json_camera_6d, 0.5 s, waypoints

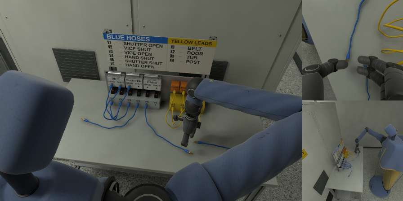R 189 200 1192, 1 70 72, 41 -66 63, 22, tips 0 -23 159, 15 22 160, -15 21 160. Base. Camera 1073, 0 -71 -71
{"arm": {"position": [0.189, 0.200, 1.192], "rotation": [-0.914, -0.283, 0.291, 0.406, -0.661, 0.632], "gripper": 0.022, "thumb": [0.000, -0.023, 0.159], "index": [0.015, 0.022, 0.160], "middle": [-0.015, 0.021, 0.160]}, "base": [0.000, 0.000, 0.000]}

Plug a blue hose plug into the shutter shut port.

{"arm": {"position": [0.222, 0.249, 1.184], "rotation": [-0.833, -0.390, 0.393, 0.554, -0.583, 0.595], "gripper": 0.022, "thumb": [0.000, -0.024, 0.159], "index": [0.015, 0.022, 0.160], "middle": [-0.015, 0.021, 0.160]}, "base": [0.000, 0.000, 0.000]}
